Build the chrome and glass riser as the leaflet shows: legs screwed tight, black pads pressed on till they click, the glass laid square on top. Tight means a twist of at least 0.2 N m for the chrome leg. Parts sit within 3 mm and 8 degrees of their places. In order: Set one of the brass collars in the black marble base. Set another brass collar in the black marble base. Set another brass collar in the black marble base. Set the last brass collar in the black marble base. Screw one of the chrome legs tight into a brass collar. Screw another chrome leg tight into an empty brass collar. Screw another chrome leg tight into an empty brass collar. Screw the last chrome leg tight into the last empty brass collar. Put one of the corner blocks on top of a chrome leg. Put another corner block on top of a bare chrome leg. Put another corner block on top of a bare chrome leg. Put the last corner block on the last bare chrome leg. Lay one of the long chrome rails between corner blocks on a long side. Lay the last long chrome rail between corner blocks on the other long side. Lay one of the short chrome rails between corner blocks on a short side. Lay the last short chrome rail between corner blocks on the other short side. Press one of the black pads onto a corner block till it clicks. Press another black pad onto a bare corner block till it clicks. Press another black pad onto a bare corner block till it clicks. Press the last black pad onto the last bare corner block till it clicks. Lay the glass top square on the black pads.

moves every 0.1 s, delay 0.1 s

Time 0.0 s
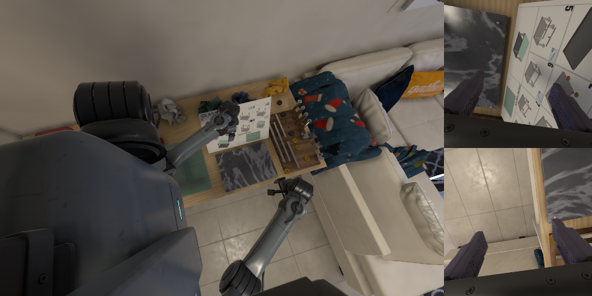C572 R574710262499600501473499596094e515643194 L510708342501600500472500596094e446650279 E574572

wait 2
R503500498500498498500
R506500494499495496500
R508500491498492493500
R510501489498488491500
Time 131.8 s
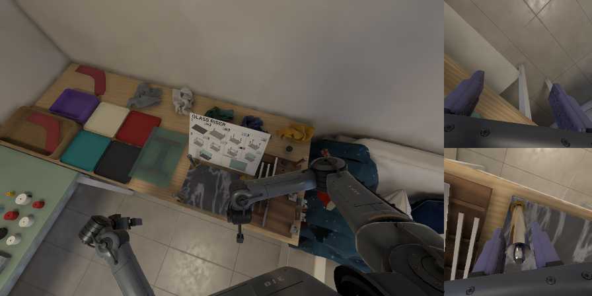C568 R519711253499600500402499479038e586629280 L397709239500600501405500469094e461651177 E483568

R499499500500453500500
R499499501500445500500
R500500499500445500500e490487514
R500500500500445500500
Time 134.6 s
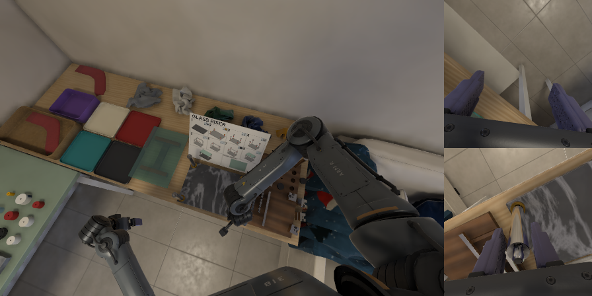C568 R519711252499600500406499534038e561604301 L397709239500600501405500469094e461651177 E483568

R500499500500448500475
R500499501500464500500
R500500501500482500500e488490502
R500500500500494500500
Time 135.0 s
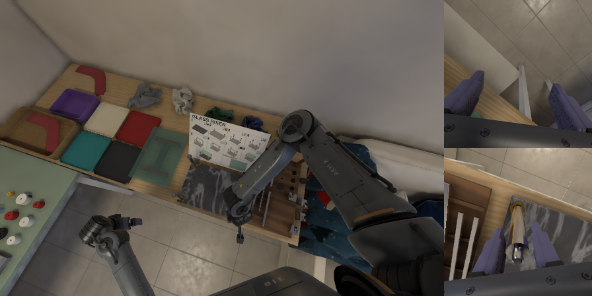C568 R518711252499600499404499474038e555599302 L397709239500600501405500469094e461651177 E483568

R500500500
hold
hold
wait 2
R500500500500524500500
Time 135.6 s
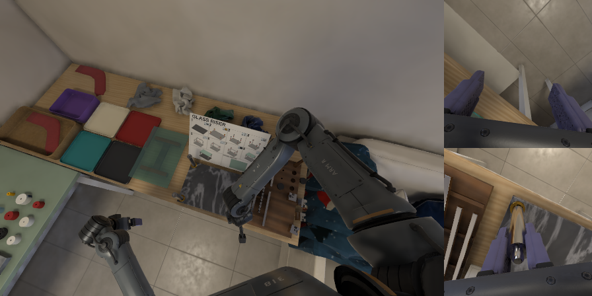C568 R518711252499600499405499468024e553597302 L397709239500600501405500469094e461651177 E483568

R500500500499548500500
R500500500499556500500
R500500500499557500500
R500500500499558500500
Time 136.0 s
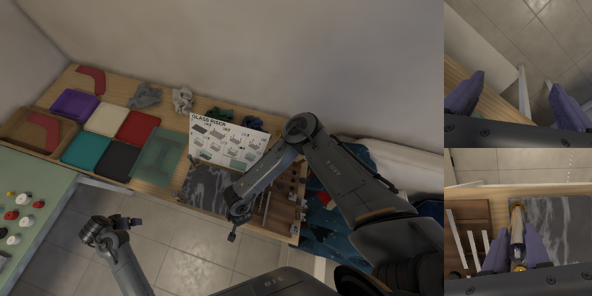C568 R519711252499600500406499535024e563605300 L397709239500600501405500469094e461651177 E483568

R500500500500557500500
R500500500500557500500
R500501500500558500500
R500501500500557501500
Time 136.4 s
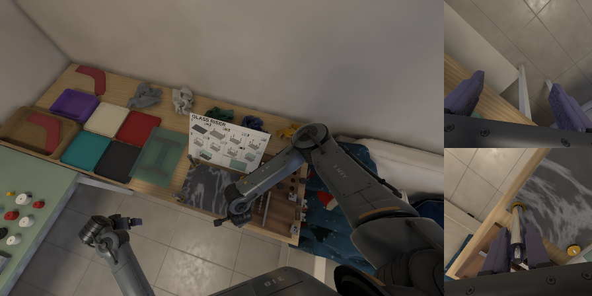C568 R519711252499600501457499590024e569611297 L397709239500600501405500469094e461651177 E483568

R500501500500557501500
R500501500500558501500
R500501500500557501500
R500501500500557500500
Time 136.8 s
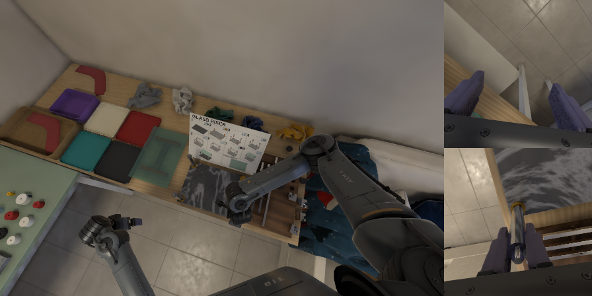C568 R519711252500600501542499591024e576618292 L397709239500600501405500469094e461651177 E483568

R500501500500558500500e511512489
R500501500501558500500
R501501501501553500514
R500500501501536500500
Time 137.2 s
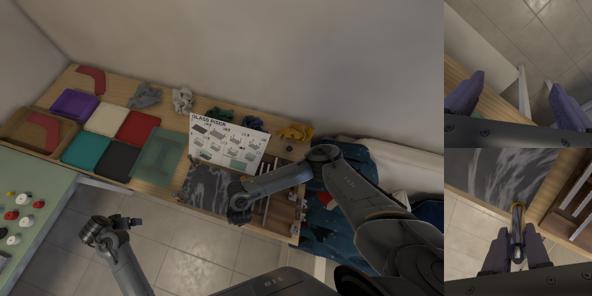C568 R519711252501600501596499526024e582623287 L397709239500600501405500469094e461651177 E483568

R500500501501518500500
R500500501500507500500
R500500500500502500500
hold
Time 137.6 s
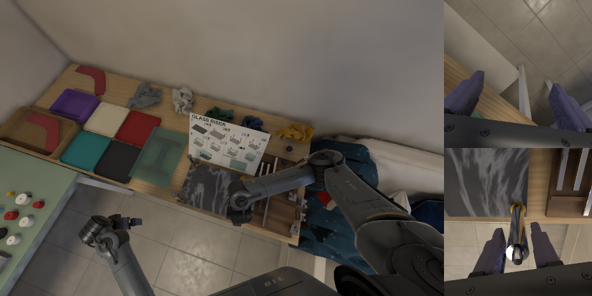C568 R519711252501600500600499490038e584626284 L397709239500600501405500469094e461651177 E483568

hold
hold
hold
R500500500500476500500
